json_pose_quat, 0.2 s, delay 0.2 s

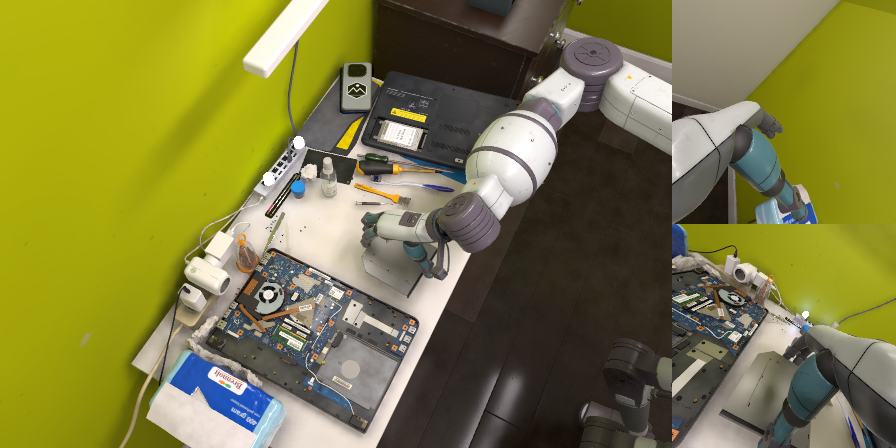R 743 56 810, 5 0 -100, 100 -6 5, 119, tips 23 -27 146, 31 119 155, 5 118 153. L 631 605 1034, 95 -22 -22, -20 -97 12, 119, tips 21 13 152, 30 -130 154, 6 -130 154. Camera 555 599 1948, 25 -42 -87, -88 -48 -2
{"right": {"position": [0.743, 0.056, 0.810], "rotation": [0.018, 0.730, 0.684, 0.017], "gripper": 0.119, "thumb": [0.023, -0.027, 0.146], "index": [0.031, 0.119, 0.155], "middle": [0.005, 0.118, 0.153]}, "left": {"position": [0.631, 0.605, 1.034], "rotation": [0.111, 0.780, -0.041, 0.614], "gripper": 0.119, "thumb": [0.021, 0.013, 0.152], "index": [0.030, -0.130, 0.154], "middle": [0.006, -0.130, 0.154]}}

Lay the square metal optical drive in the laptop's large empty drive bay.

{"right": {"position": [0.739, 0.074, 0.814], "rotation": [0.018, 0.730, 0.683, 0.017], "gripper": 0.111, "thumb": [0.021, -0.020, 0.149], "index": [0.031, 0.110, 0.156], "middle": [0.005, 0.109, 0.153]}}
